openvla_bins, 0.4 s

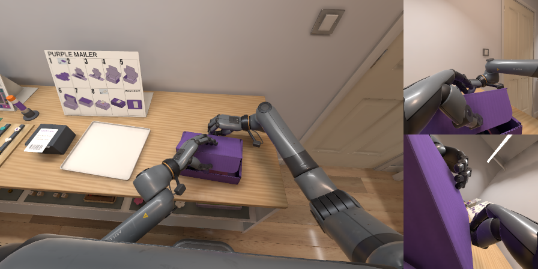R 44 -2 739, -57 42 71, -81 -44 -39, 0, tips 16 47 121, 24 52 124, 6 50 124, -13 51 121. L 31 68 594, 76 19 63, -15 98 -12, 62, tips 17 -8 124, 27 -86 124, 6 -86 125, -16 -86 121. Base. Camera 1479, 0 -59 -81

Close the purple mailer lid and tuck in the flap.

128 128 128 128 128 128 0 128 128 128 128 128 128 128 128 128 128 128 128 128 136 134 143 131 126 155 128 128 128 128 128 128 128 128 128 128 128 128 128 128 128
